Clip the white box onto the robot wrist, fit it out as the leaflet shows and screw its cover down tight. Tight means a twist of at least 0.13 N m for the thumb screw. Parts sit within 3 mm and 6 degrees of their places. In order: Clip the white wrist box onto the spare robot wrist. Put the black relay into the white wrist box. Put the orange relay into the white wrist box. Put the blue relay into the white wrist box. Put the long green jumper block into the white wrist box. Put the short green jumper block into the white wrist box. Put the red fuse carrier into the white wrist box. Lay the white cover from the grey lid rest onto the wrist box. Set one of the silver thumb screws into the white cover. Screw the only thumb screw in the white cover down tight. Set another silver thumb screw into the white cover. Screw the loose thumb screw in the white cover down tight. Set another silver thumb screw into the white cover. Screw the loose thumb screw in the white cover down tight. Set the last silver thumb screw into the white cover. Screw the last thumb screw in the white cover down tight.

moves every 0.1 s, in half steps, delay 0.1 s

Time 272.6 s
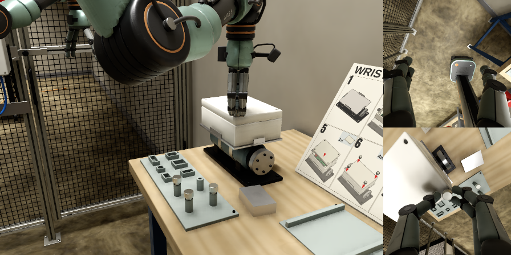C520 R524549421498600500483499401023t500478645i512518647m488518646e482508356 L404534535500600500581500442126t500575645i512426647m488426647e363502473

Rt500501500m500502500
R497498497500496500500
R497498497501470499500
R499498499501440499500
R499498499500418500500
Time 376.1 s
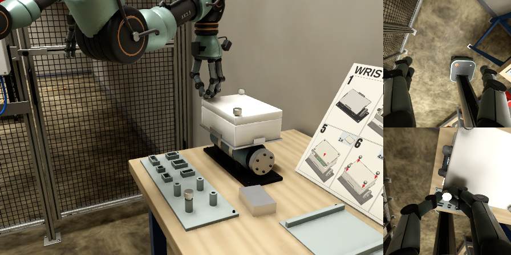C520 R508549458499600499550500413009t500484645i512510646m488510646e464508393 L404534535500600500581500442126t500575645i512426647m488426647e362502472

R499496496500604500500
R499496496500596500500
R500496497500584500500
R500496497500558500500
R500496497500528500500t500511495i500490496m500491496
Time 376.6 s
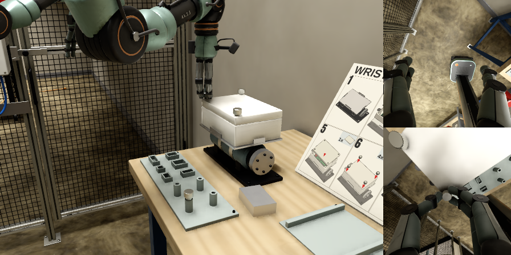C520 R508549458499600500471499404009t500484645i512510646m488510646e464508393 L404534535500600500581500442126t500575645i512426647m488426647e362502472

Rt500510496i500492496m500492496
Rt500509497i500492497m500493497
hold
Rt500505499i500496499m500496499
Rt500500499i500499500m500499500
Rt500499500i500501500m500501500
Rt500497499i500503499m500502499
Rt500497500i500504500m500504500
Rt500495500i500509500m500508500
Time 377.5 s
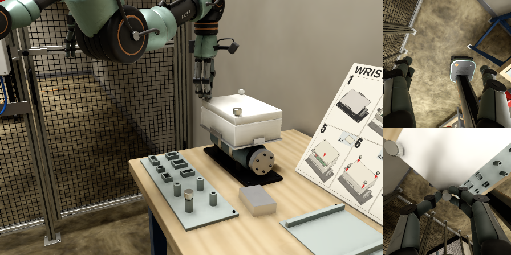C520 R508548458499600500468499405015t500481645i512512646m488513646e464507394 L404534535500600500581500442126t500575645i512426647m488426647e363502473

Rt500497500m500509500
Rt500500501m500506500
Rt500501500
hold
R497498497500484500500
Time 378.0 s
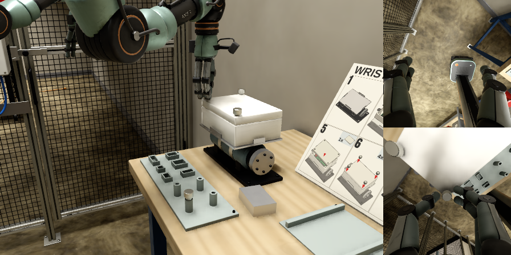C520 R508548458499600500468499405025t500478645i512520647m488521646e464507394 L404534535500600500581500442126t500575645i512426647m488426647e363502473

R497498497500454500500
R499498499500428500500
R499498499500410500500
R499498499500398500500
R499498499500394500500
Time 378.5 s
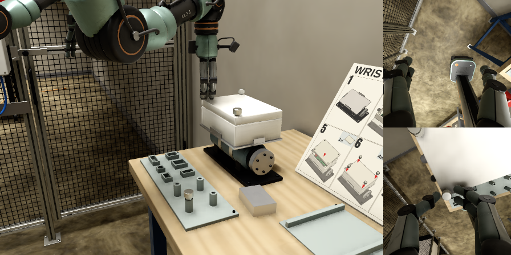C520 R508548458499600499528499404025t500478645i512520647m488521646e464507394 L404534535500600500581500442126t500575645i512426647m488426647e363502473

R499498499500396500500
R500498497500396500500
R500498497500394500500
R500498497500398500500
R499498499501396501500
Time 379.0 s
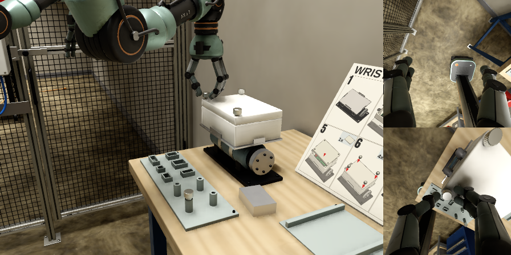C520 R509548458501600498596499472025t500478645i512520647m488521646e464507394 L404534535500600500581500442126t500575645i512426647m488426647e363502473

R499498499501396501500
R500498497500396500500
R500498497500396500500
R499498499500394500500
R499498499500394500500
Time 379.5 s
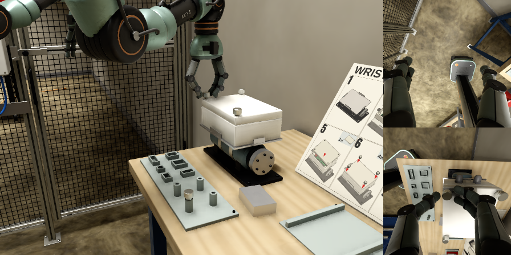C520 R508548459501600499576500565025t500478645i512520647m488521646e464507394 L404534535500600500581500442126t500575645i512426647m488426647e363502473

R499498499500396500500
R497498497500396500500
R499498496500396500500
R499498496500398500500
R500498497500396500500
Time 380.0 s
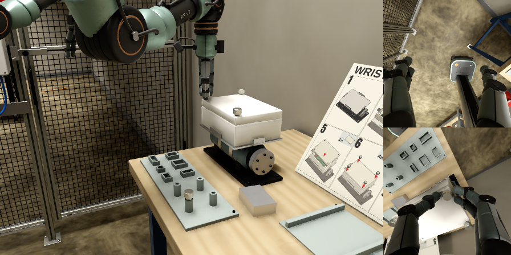C520 R508548459501600501488500599025t500478645i512520647m488521646e464507394 L404534535500600500581500442126t500575645i512426647m488426647e363502473

R499498499500394500500
R499498499500396500500
R499498499500396500500
R500498497500398500500
R500498497500394500500
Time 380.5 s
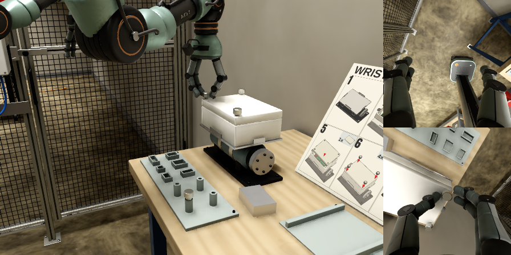C520 R508548458500600501415500553025t500478645i512520647m488521646e464507394 L404534535500600500581500442126t500575645i512426647m488426647e363502473

R500498497500396500500
R497498497500398500500
R497498497500404500500
R500498497500414500500
R500498497500442500500
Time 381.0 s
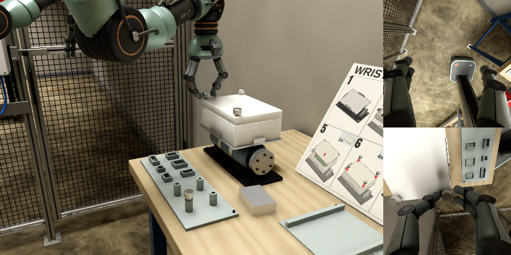C520 R508548458499600500412499452025t500478645i512520647m488521646e464507394 L404534535500600500581500442126t500575645i512426647m488426647e363502473

R500498497501474499500
R499498499501494499500
hold
hold
Rt500504500i500495500m500496500
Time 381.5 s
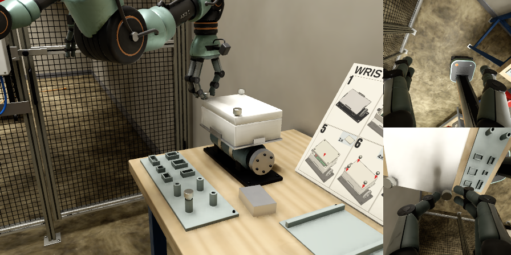C520 R508548458499600501423500436025t500478645i512520647m488521646e464508393 L404534535500600500581500442126t500575645i512426647m488426647e363502473

hold
Rt500504500i500495500m500496500
Rt500504500i500495500m500496500
Rt500499500i500495500m500496500
Ri500495500m500496500
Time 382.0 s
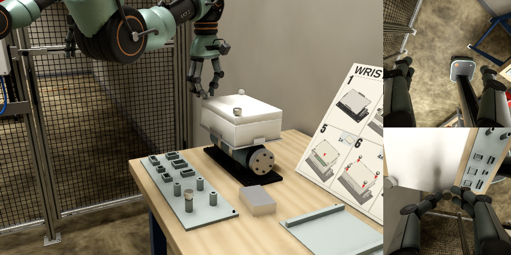C520 R508548458499600501423500436016t500482645i512514647m488516646e464508393 L404534535500600500581500442126t500575645i512426647m488426647e363502473

Ri500495500m500495500
Ri500494500
R500498497500516500500i500500499m500495500
R500498497500546500500i500498499m500499500
R500498500500574500500t500507498i500494497m500496498
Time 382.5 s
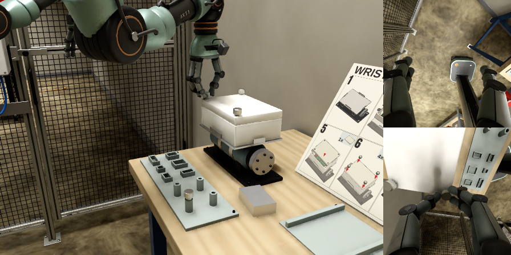C520 R508548458499600501414500450014t500480645i512510647m488511647e464508393 L404534535500600500581500442126t500575645i512426647m488426647e363502473

R500500500500592500500t500511496i500491497m500493497
R500500500500602500500t500512496i500490496m500491496
R501498499500604500500t500512496i500489496m500490496
R501498499501604499500t500513495i500489495m500488495
R501498499501604499500i500488495
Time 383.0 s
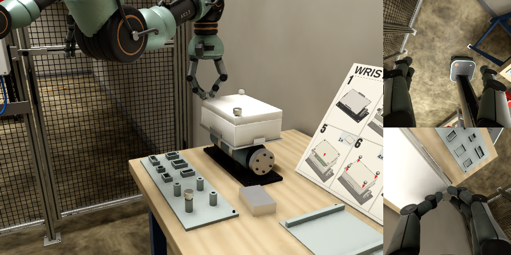C520 R508548458500600501408500540009t500483645i512508646m488511646e464507394 L404534535500600500581500442126t500575645i512426647m488426647e363502473

R500498497500604500500
R500498497500606500500
R501498496500606500500
R501498496501606499500
R501498496501602499500
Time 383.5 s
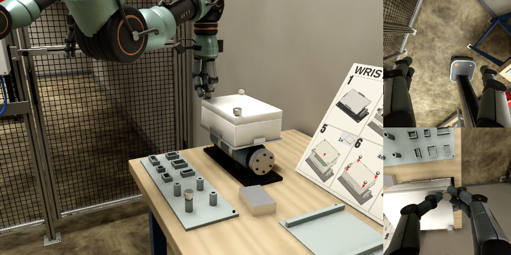C520 R508548459501600500483500599009t500483645i512508646m488511646e464507394 L404534535500600500581499442126t500575645i512426647m488426647e363502473

R501498496500606500500
R501498496500606500500
R500498494500606500500
R500498494500606500500
R500498494500606500500
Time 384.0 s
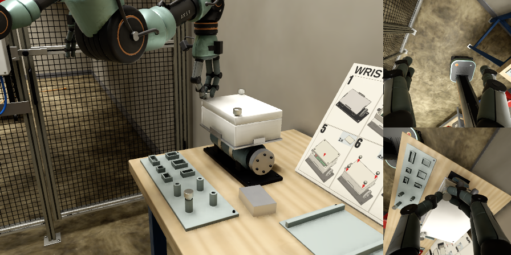C520 R508549459501600500574499567009t500483645i512508646m488511646e464507394 L404534535500600500581499442126t500575645i512426647m488426647e363502473

R500496494500602500500
R499498493500602500500
R497498494500606500500
R497498494500604500500
R497498494500606500500
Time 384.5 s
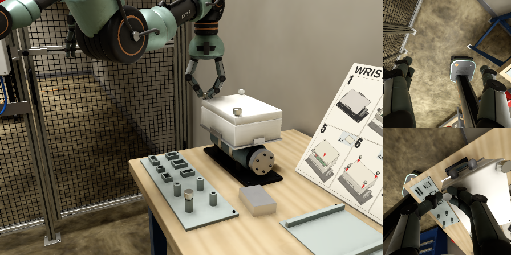C520 R509549459501600499597499476009t500483645i512508646m488511646e464507394 L404534535500600500581500442126t500575645i512426647m488426647e362502472

R497498494500606500500
R496498496500606500500
R496498496500604500500
R496498496500604500500
R497498497501604501500
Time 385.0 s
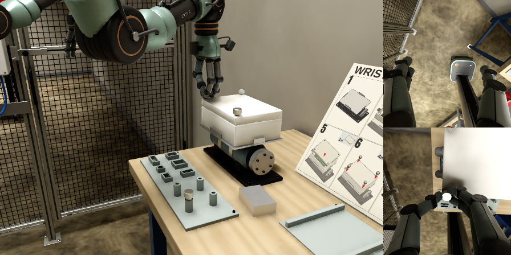C520 R509549458500600499541499409009t500483645i512508646m488510646e464508393 L404534535500600500581500442126t500575645i512426647m488426647e363502472

R496498499501596501500
R496498499500584500500
R496498499500558500500
R496498499500526500500
hold
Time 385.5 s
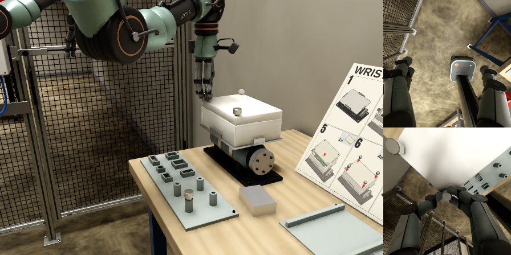C520 R508549458499600500469500405009t500483645i512508646m488510646e464508393 L404534535500600500581500442126t500575645i512426647m488426647e363502472

hold
Rt500510496i500491496m500491496
Rt500503499i500497499m500497499
Rt500499500i500501500m500501500
Rt500498500i500502500m500502500
R497498500t500497500i500503500m500503500
Rt500496500i500505500m500504500
Rt500495500i500512500m500508500
R499498499500500500500t500498500i500513500
